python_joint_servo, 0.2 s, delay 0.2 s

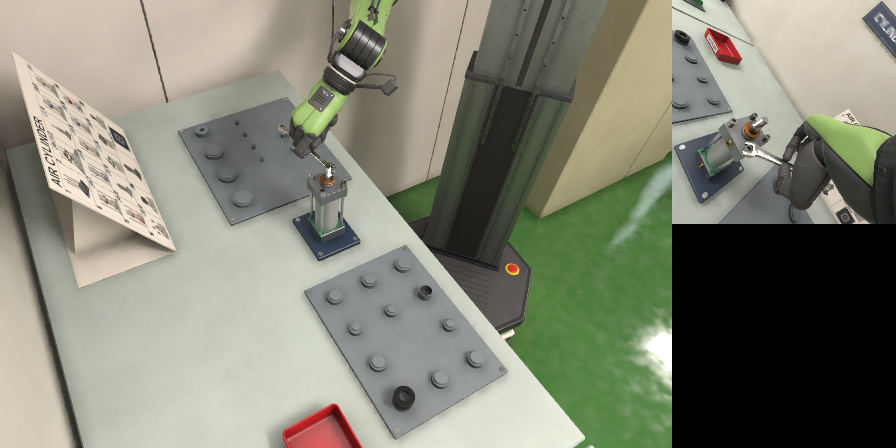R joints -12 31 115 -70 29, 418 -360 168, -1 -23 -97, 95 -30 6, 0, tips 18 38 105, 19 59 108, 6 44 65, -10 42 57. Torso joints 940. Base. Camera 1134 -62 881, -61 -20 -77, -35 94 3
arm.servo_j([-0.216, 0.544, 2.009, -1.223, 0.509])
arm.gripper.move(0.000)
arm.move_thumb(0.018, 0.038, 0.105)
arm.move_index(0.019, 0.059, 0.108)
arm.move_middle(0.006, 0.044, 0.065)
arm.move_ring(-0.010, 0.042, 0.057)
torso.move(0.940)
base.move(0.000, 0.000, 0.000)

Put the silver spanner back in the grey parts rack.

arm.servo_j([-0.216, 0.543, 2.011, -1.261, 0.589])
arm.move_thumb(0.018, 0.041, 0.104)
arm.move_index(0.019, 0.056, 0.106)
arm.move_ring(-0.010, 0.042, 0.058)
